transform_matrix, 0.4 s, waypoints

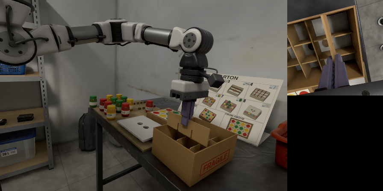R 646 -297 140, 0 0 -100, -100 4 0, 2. Base. Camera 300 -546 302, 58 79 -22, 81 -58 6
matrix: -0.037 -0.999 -0.002 0.646 -0.999 0.037 0.002 -0.297 -0.002 0.002 -1.000 0.140; gripper: 0.002
base: 0.000 0.000 0.000

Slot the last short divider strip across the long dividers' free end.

matrix: -0.038 -0.999 -0.002 0.646 -0.999 0.038 0.002 -0.298 -0.002 0.002 -1.000 0.134; gripper: 0.000
